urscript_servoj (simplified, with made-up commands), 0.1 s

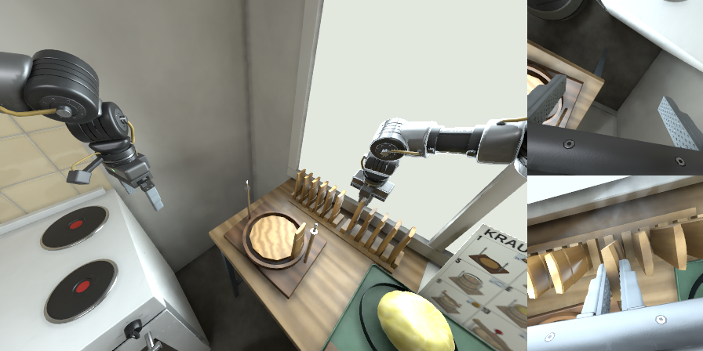R joints 110 29 -124 89 -68 4 10, 620 -320 208, 20 -17 -97, -67 -75 -1, 12. L joints 142 46 -133 119 -73 28 129, 443 362 342, 0 0 -100, 41 91 0, 110. Torso joints 754. Base. Camera 136 8 682, 78 7 -62, 9 -100 0
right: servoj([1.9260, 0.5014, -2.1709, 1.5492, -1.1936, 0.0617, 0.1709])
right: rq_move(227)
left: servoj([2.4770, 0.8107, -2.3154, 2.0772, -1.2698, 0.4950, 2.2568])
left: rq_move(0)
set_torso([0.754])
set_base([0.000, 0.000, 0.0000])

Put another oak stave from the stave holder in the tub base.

right: servoj([1.9613, 0.4999, -2.1293, 1.6911, -1.2418, 0.0472, 0.2897])
right: rq_move(255)
set_base([0.000, 0.000, 0.0003])
